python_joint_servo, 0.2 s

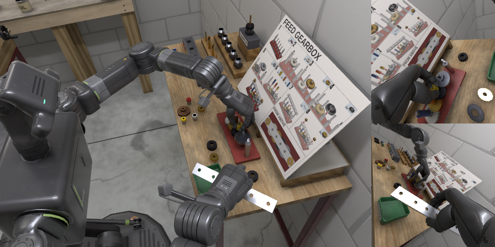R joints 106 59 -82 118 -96 43 -162, 508 -107 137, 25 28 -93, 62 69 37, 26, tips 15 25 124, 24 66 126, 6 67 125, -10 43 56, -22 42 51. L joints 101 41 -78 94 77 -69 25, 595 133 76, 0 0 -100, -87 49 0, 6, tips 15 -35 124, 24 -56 126, 6 -57 125, -10 -43 56, -22 -42 51. Torso joints 185. Base. Camera 404 -448 782, 2 67 -74, 98 -14 -10
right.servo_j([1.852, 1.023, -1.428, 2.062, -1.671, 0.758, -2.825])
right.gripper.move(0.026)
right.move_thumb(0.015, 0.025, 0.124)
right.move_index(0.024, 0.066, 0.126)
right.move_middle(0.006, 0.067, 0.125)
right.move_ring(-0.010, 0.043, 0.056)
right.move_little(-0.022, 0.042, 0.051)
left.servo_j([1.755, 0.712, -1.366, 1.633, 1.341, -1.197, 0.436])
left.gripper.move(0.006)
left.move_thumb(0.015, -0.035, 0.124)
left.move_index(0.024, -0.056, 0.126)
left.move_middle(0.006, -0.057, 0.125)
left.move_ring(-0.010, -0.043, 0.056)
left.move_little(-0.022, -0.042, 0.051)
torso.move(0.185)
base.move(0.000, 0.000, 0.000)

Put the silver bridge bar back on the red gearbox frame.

right.servo_j([1.853, 1.023, -1.427, 2.062, -1.670, 0.759, -2.825])
right.gripper.move(0.011)
right.move_thumb(0.017, 0.050, 0.116)
right.move_index(0.022, 0.054, 0.122)
right.move_middle(0.006, 0.058, 0.122)
right.move_little(-0.021, 0.042, 0.051)
left.gripper.move(0.004)
left.move_thumb(0.015, -0.036, 0.124)
left.move_middle(0.006, -0.058, 0.125)
left.move_ring(-0.011, -0.043, 0.056)
left.move_little(-0.021, -0.042, 0.052)
